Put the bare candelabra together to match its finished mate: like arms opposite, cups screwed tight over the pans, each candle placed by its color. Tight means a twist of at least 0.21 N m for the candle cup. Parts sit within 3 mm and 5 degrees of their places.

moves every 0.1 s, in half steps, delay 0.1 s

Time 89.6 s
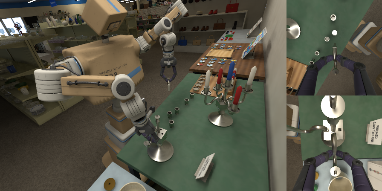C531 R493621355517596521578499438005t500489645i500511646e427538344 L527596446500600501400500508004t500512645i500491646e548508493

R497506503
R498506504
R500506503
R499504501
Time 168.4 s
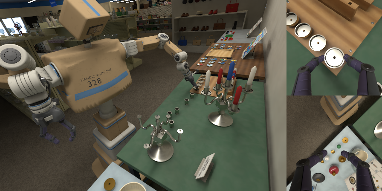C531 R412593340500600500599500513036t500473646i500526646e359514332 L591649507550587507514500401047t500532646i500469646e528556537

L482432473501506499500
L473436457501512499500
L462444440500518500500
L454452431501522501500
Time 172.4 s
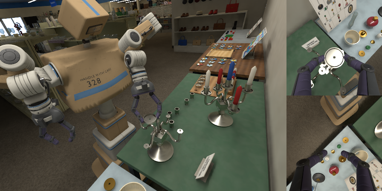C531 R412593339501600500599499513036t500473646i500526646e359513332 L493591355513587453403501475046t500532646i500469646e504518439

L476564470497508500500
L480568478497506500500
L485566486497504500500
L491558492
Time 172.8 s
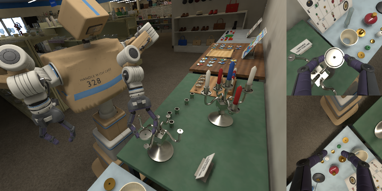C531 R412593339501600500599499513036t500473646i500526646e359513332 L488605348510587452402501480046t500532646i500469646e500527432

L496544498499502499500
L500530503
L501518504
L501510504
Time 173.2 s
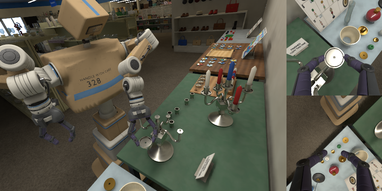C531 R412593339501600500599499513036t500473646i500526646e359513332 L487613347510587451402501481046t500532646i500469646e499533429

L500502503
hold
L498498504
hold
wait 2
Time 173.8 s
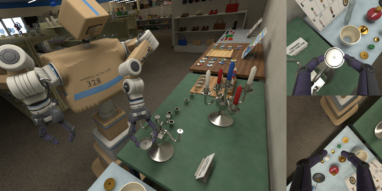C531 R412593339501600500599499513036t500473646i500526646e359513332 L487615347510587451402501481046t500532646i500469646e499534429

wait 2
L503498506
hold
L501496507
L500496506
hold
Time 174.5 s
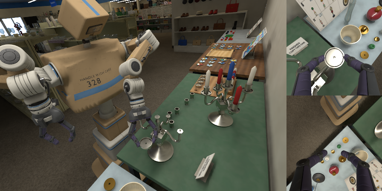C531 R412593339501600500599499513036t500473646i500526646e359513332 L487615347510587451402501481046t500532646i500469646e499534429

hold
L500498503
L500500506
L500502506
L500502506
L498502504
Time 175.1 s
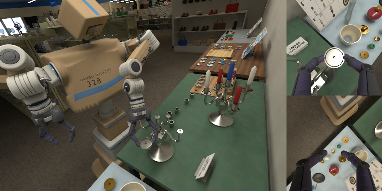C531 R412593339501600500599499513036t500473646i500526646e359513332 L487615347510587451402501481046t500532646i500469646e500534429

L500502503
L500502503
L498502504
L498502504
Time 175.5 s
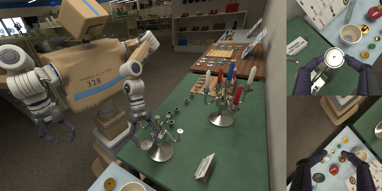C531 R412593339501600500599499513036t500473646i500526646e359513332 L487616347510587451402501481046t500532646i500469646e500535429

L500504503
L501504504
L501504504
L501502504
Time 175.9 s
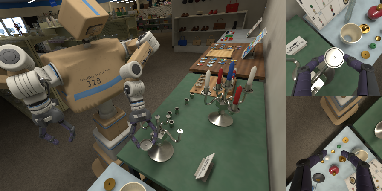C531 R412593339501600500599499513036t500473646i500526646e359513332 L487618348510587451402501481046t500532646i500469646e500536429

L500502503
L498504504
L498504504
L500496503
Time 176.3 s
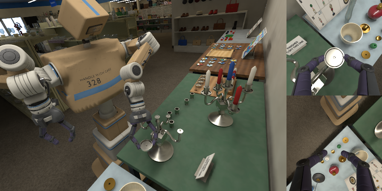C531 R412593339501600500599499513036t500473646i500526646e359513332 L487619348510586451402501481046t500532646i500469646e500537429

L500496503
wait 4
Lt500489498
Lt500495499i500508499
Lt500501500i500499500
Lt500502500i500498500
Lt500504500i500496500
